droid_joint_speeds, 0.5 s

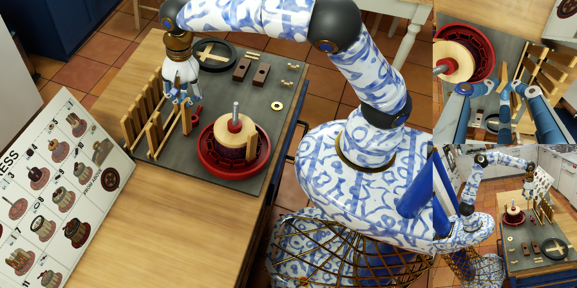R joints -45 33 -49 88 27 70 6, 542 100 196, 1 0 -100, 97 -25 1, 4, tips 0 -19 145, 5 3 145, -5 3 146. Torso joints 595. Base. Camera 205 748 938, 22 -58 -79, -94 -35 0

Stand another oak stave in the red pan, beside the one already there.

[-0.96, -0.34, -0.38, 0.56, -0.17, -0.21, 1.38, 0.84, 0.000, 0.000, 0.000, 0.000, 0.000, 0.000, 0.000, 0.000, 0.000, -0.002, 0.000, 0.000, 0.000]
